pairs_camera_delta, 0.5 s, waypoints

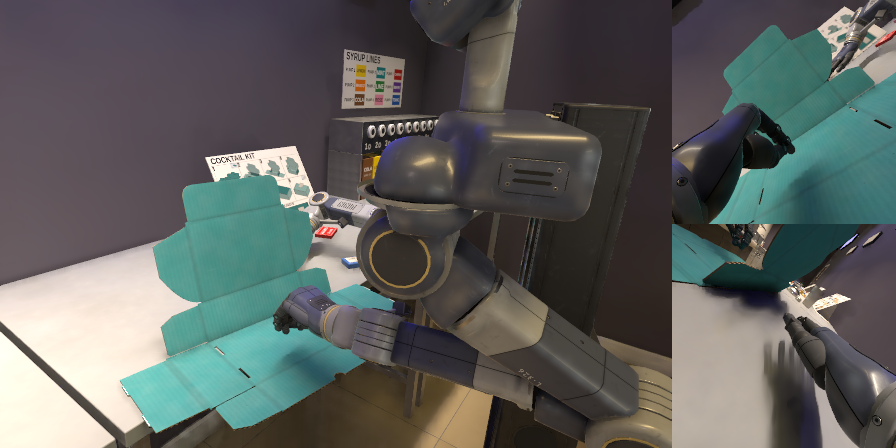R -132 128 1181, -24 97 -6, -44 -17 -88, 30, tips 55 104 75, 27 143 97, 4 154 102, -18 145 97, -40 122 85. L -71 188 783, -42 60 68, 48 79 -39, 0, tips 12 -53 120, 21 -43 123, 8 -56 128, -11 -46 120, -28 -53 110. Base. Camera 1368, 4 -95 -31

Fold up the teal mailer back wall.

R: position x=+7 y=-17 z=+42 rotation rx=-1.7 ry=+0.6 rz=+1.4 thumb thumb_x=+0 thumb_y=+0 thumb_z=+0 index index_x=+1 index_y=+1 index_z=-1 middle middle_x=+0 middle_y=+0 middle_z=+0 ring ring_x=+0 ring_y=+0 ring_z=+0 | L: position x=+17 y=-15 z=+34 rotation rx=-1.5 ry=-0.2 rz=-1.6 thumb thumb_x=+7 thumb_y=-24 thumb_z=-14 index index_x=-2 index_y=+11 index_z=-6 middle middle_x=-2 middle_y=+16 middle_z=-8 ring ring_x=+0 ring_y=+0 ring_z=+0 little little_x=+0 little_y=+0 little_z=+0 | base forward=+0 left=+0 turn_left=+0.0
